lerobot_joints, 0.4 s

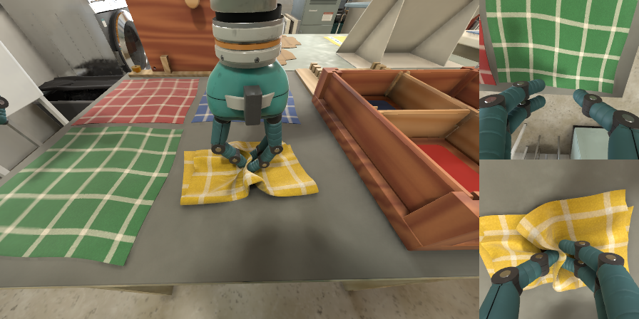R joints 100 33 -98 108 -96 67 2, 361 -12 22, 0 -3 -100, 9 -100 3, 0, tips 0 -9 144, 12 8 146, -12 7 146. L joints 93 96 -96 128 -89 66 -128, 347 340 100, 0 0 -100, -100 -2 0, 34, tips 0 26 146, 12 -25 147, -12 -25 146. Torso joints 469. Base. Head 0 48. Camera 186 0 216, 67 0 -74, 0 -100 0
{"right_j1.pos": 99.9, "right_j2.pos": 32.8, "right_j3.pos": -98.1, "right_j4.pos": 108.0, "right_j5.pos": -95.8, "right_j6.pos": 67.3, "right_j7.pos": 1.8, "right_grip.pos": 0, "right_thumb_x.pos": 0.0, "right_thumb_y.pos": -8.6, "right_thumb_z.pos": 144.0, "right_index_x.pos": 11.5, "right_index_y.pos": 7.8, "right_index_z.pos": 145.5, "right_middle_x.pos": -11.5, "right_middle_y.pos": 7.1, "right_middle_z.pos": 145.8, "left_j1.pos": 93.0, "left_j2.pos": 96.0, "left_j3.pos": -96.0, "left_j4.pos": 128.0, "left_j5.pos": -89.4, "left_j6.pos": 66.4, "left_j7.pos": -128.2, "left_grip.pos": 27, "left_thumb_x.pos": 0.0, "left_thumb_y.pos": 26.3, "left_thumb_z.pos": 145.5, "left_index_x.pos": 11.5, "left_index_y.pos": -25.0, "left_index_z.pos": 146.5, "left_middle_x.pos": -11.5, "left_middle_y.pos": -24.5, "left_middle_z.pos": 146.4, "t1.pos": 468.5, "forward.pos": 0.0, "left.pos": 0.0, "turn_left.pos": 0.0, "pan.pos": 0.0, "tilt.pos": 47.9}

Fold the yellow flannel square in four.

{"right_j1.pos": 99.9, "right_j2.pos": 32.7, "right_j3.pos": -98.1, "right_j4.pos": 108.0, "right_j5.pos": -95.8, "right_j6.pos": 67.3, "right_j7.pos": 1.7, "right_grip.pos": 56, "right_thumb_x.pos": 0.0, "right_thumb_y.pos": -44.4, "right_thumb_z.pos": 145.1, "right_index_x.pos": 11.5, "right_index_y.pos": 43.3, "right_index_z.pos": 146.5, "right_middle_x.pos": -11.5, "right_middle_y.pos": 43.2, "right_middle_z.pos": 146.8, "left_j1.pos": 93.1, "left_j2.pos": 96.0, "left_j3.pos": -96.0, "left_j4.pos": 128.1, "left_j5.pos": -89.4, "left_j6.pos": 66.4, "left_j7.pos": -128.2, "left_grip.pos": 27, "left_thumb_x.pos": 0.0, "left_thumb_y.pos": 26.6, "left_thumb_z.pos": 145.0, "left_index_x.pos": 11.5, "left_index_y.pos": -25.4, "left_index_z.pos": 146.6, "left_middle_x.pos": -11.5, "left_middle_y.pos": -24.9, "left_middle_z.pos": 146.5, "t1.pos": 468.5, "forward.pos": 0.0, "left.pos": 0.1, "turn_left.pos": 0.0, "pan.pos": -0.1, "tilt.pos": 47.9}
